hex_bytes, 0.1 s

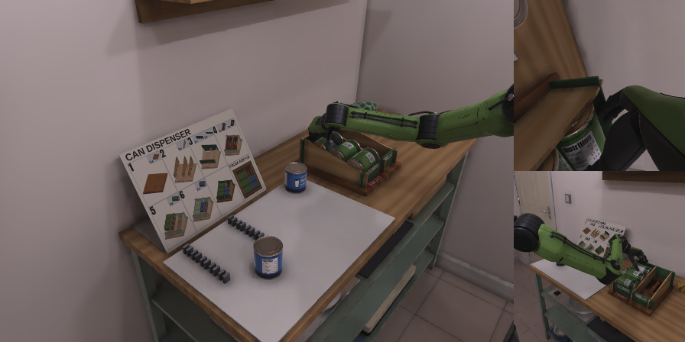R 239 621 1245, 46 74 49, -73 0 68, 77, tips 13 1 125, 24 93 126, 6 93 125, -10 40 66. Base. Camera 1541, -1 52 86, 100 2 0

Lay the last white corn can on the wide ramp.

7E58007E580080080020A8067F17FD800800800800800800800800800800800800
